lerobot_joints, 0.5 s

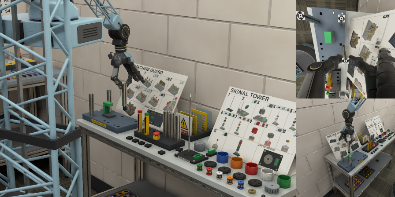R joints -33 79 -31 70 45 38 12, 849 211 201, 8 -4 -100, 93 -36 9, 13, tips 0 -20 175, 30 105 172, 0 16 177, -30 105 172. Torso joints 850. Camera -1179 -1018 802, 85 45 -28, 47 -88 0
{"j1.pos": -33.2, "j2.pos": 78.7, "j3.pos": -30.6, "j4.pos": 70.0, "j5.pos": 44.7, "j6.pos": 38.3, "j7.pos": 11.7, "grip.pos": 9, "thumb_x.pos": 0.0, "thumb_y.pos": -20.1, "thumb_z.pos": 174.6, "index_x.pos": 30.3, "index_y.pos": 105.3, "index_z.pos": 172.0, "middle_x.pos": 0.0, "middle_y.pos": 16.4, "middle_z.pos": 176.5, "ring_x.pos": -30.3, "ring_y.pos": 105.3, "ring_z.pos": 172.0, "t1.pos": 850.1}

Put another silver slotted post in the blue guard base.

{"j1.pos": -33.4, "j2.pos": 80.6, "j3.pos": -30.0, "j4.pos": 69.0, "j5.pos": 44.7, "j6.pos": 38.4, "j7.pos": 13.0, "grip.pos": 0, "thumb_x.pos": 0.0, "thumb_y.pos": 1.4, "thumb_z.pos": 164.9, "index_x.pos": 30.3, "index_y.pos": 107.3, "index_z.pos": 170.0, "middle_x.pos": 0.0, "middle_y.pos": -15.6, "middle_z.pos": 160.5, "ring_x.pos": -30.3, "ring_y.pos": 107.3, "ring_z.pos": 170.0, "t1.pos": 850.1}
